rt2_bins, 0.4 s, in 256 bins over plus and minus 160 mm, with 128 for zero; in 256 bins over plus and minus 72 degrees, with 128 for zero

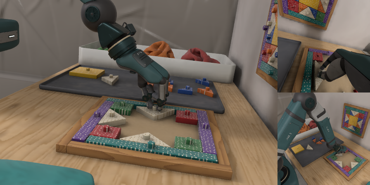R 581 -40 826, 18 28 -94, 85 -52 0, 2, tips 14 33 125, 16 57 126, 7 44 68. Base. Camera 586 -661 1033, -7 96 -28, 99 10 9

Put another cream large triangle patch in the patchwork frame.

0 127 134 127 128 128 129 255 129 128 128 128 128 128 128 128 128 128 128 128
